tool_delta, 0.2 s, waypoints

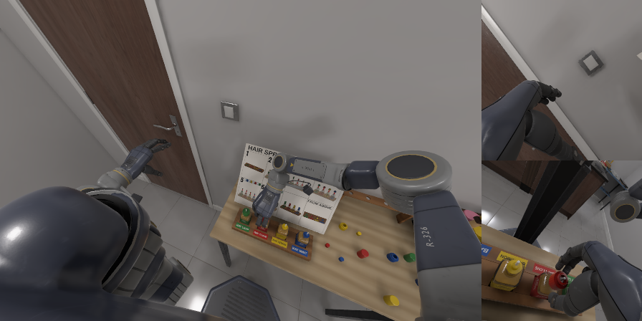R 100 620 256, 0 100 0, -58 0 -81, 38, tips 15 20 124, 24 73 125, 6 73 126, -10 40 66, -22 39 60. L -287 439 402, 27 71 66, -27 71 -65, 96, tips 15 12 123, 21 -106 124, 4 -106 125, -13 -107 122, -28 -104 102. Base. Camera 731, 0 74 67, 100 0 0

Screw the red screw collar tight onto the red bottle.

R499502501500500499501t500500500m500500500r500500499l500500500 L500500500500500500500 B500500500
